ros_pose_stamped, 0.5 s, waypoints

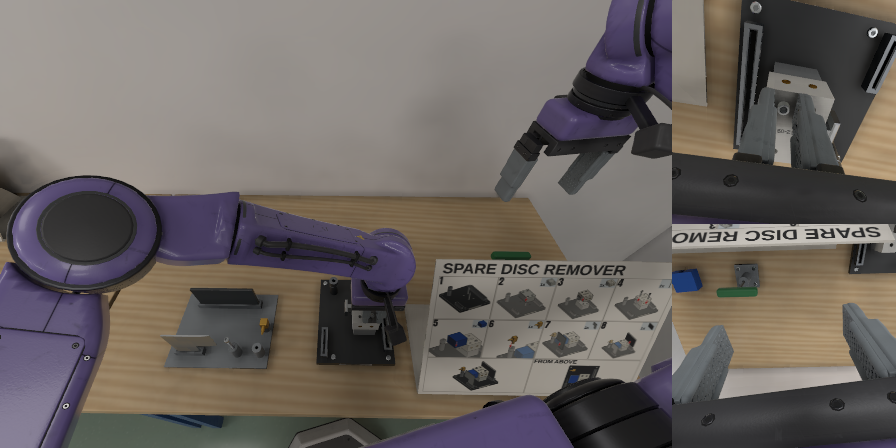R 353 -383 383, 0 0 -100, 10 99 0, 94. L 335 -150 97, 0 0 -100, 26 97 0, 18. Base. Camera 125 -19 657, 63 -16 -76, -24 -97 0
right_pose: {position: {x: 0.3530, y: -0.3828, z: 0.3827}, orientation: {x: 0.052, y: 0.999, z: 0.000, w: 0.002}}
right_gripper: {position: 0.0940}
left_pose: {position: {x: 0.3352, y: -0.1495, z: 0.0965}, orientation: {x: -0.130, y: -0.992, z: -0.002, w: 0.000}}
left_gripper: {position: 0.0178}
base: {forward: 0.0000, left: 0.0000, turn_left: 0.000}

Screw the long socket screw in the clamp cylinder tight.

right_pose: {position: {x: 0.3525, y: -0.3829, z: 0.3831}, orientation: {x: 0.052, y: 0.999, z: 0.000, w: 0.002}}
left_pose: {position: {x: 0.3349, y: -0.1500, z: 0.0965}, orientation: {x: 0.004, y: -1.000, z: -0.003, w: 0.001}}
left_gripper: {position: 0.0138}
